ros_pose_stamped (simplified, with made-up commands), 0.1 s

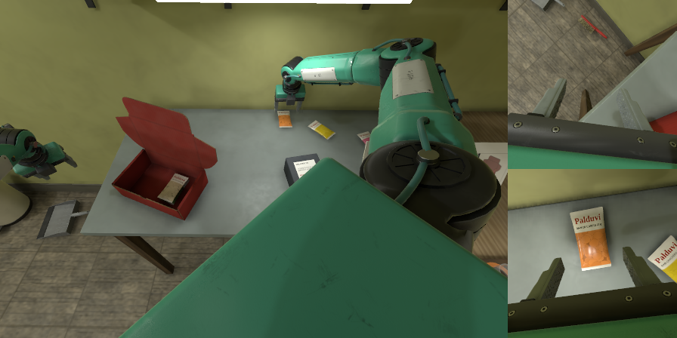R 587 -698 81, 16 -16 -98, -66 -75 1, 81. L 848 101 131, 37 -4 -93, -11 -99 0, 70. Base. Head -43 54. Camera 110 -54 732, 43 -40 -81, -69 -73 0
right_pose: {position: {x: 0.5870, y: -0.6978, z: 0.0810}, orientation: {x: 0.930, y: -0.351, z: 0.101, w: 0.046}}
right_gripper: {position: 0.0813}
left_pose: {position: {x: 0.8481, y: 0.1012, z: 0.1306}, orientation: {x: 0.980, y: -0.053, z: 0.190, w: 0.012}}
left_gripper: {position: 0.0700}
base: {forward: 0.0000, left: 0.0000, turn_left: 0.000}
head: {pan: -0.756, tilt: 0.941}

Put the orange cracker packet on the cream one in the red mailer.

right_pose: {position: {x: 0.5875, y: -0.6990, z: 0.0778}, orientation: {x: 0.929, y: -0.351, z: 0.103, w: 0.047}}
left_pose: {position: {x: 0.8480, y: 0.1015, z: 0.1308}, orientation: {x: 0.980, y: -0.053, z: 0.190, w: 0.013}}
